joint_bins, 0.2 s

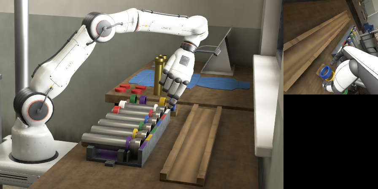R joints -40 34 62 -63 143 63, 490 354 59, -34 26 -90, 1 -96 -28, 45, tips 21 21 176, 21 112 178, 9 62 105, -14 57 94, -30 56 84. Torso joints 342. Camera 750 -1450 495, -20 95 -23, 97 22 5

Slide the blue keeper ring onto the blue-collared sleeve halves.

128 128 130 132 124 132 84 128 128 128 128 128 128 128 128 128 128 128 128 128 128 128 128
